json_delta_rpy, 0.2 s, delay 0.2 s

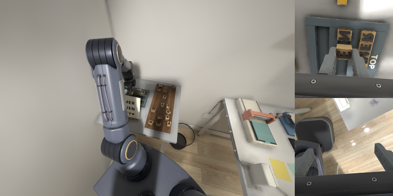R 296 -419 1235, 0 0 -100, 0 -100 0, 110. L 400 468 865, 0 0 -100, 93 37 0, 27. Base. Head 36 52. Camera 32 45 1484, 50 36 -79, 59 -81 0

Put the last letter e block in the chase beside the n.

{"right": {"position": {"x": -0.3, "y": 0.0, "z": 0.1}}, "left": {"position": {"x": -0.1, "y": -0.1, "z": -2.2}, "grip": 0.20}}
